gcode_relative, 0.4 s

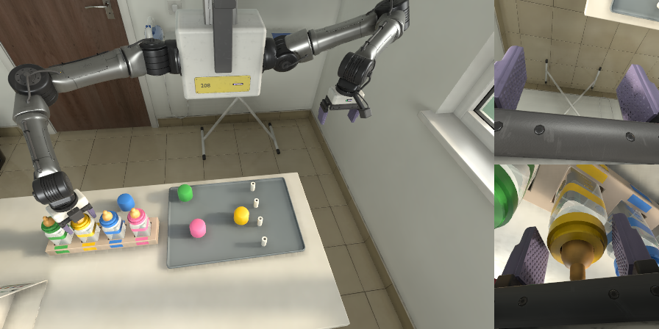R 499 -494 133, 0 0 -100, -66 75 0, 66. L 355 346 370, 0 0 -100, 0 -100 0, 94. Base. Camera 1008 -81 940, -64 14 -76, 15 99 5

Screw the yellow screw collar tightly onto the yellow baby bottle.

T1 G91 G1 X0.4 Y0.7 Z0.5 A0.0 B0.0 C13.4 S66.2
